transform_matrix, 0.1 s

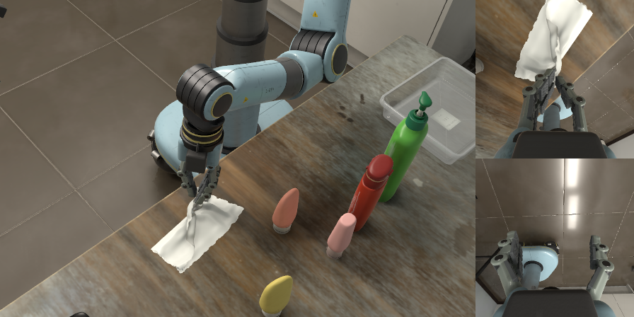R 628 -241 717, 0 0 -100, 0 -100 0, 104. L 510 396 807, 8 3 -100, 60 -80 2, 2. Camera 877 802 1576, -48 -42 -77, -72 69 7
right matrix: 1.000 0.000 -0.002 0.628 0.000 -1.000 0.000 -0.241 -0.002 0.000 -1.000 0.717; gripper: 0.104
left matrix: 0.794 0.604 0.076 0.510 0.604 -0.797 0.027 0.396 0.077 0.025 -0.997 0.807; gripper: 0.002

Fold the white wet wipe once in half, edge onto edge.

right matrix: 1.000 0.000 -0.001 0.628 0.000 -1.000 0.000 -0.241 -0.001 0.000 -1.000 0.717
left matrix: 0.864 0.494 0.095 0.500 0.493 -0.869 0.038 0.410 0.102 0.014 -0.995 0.810; gripper: 0.004
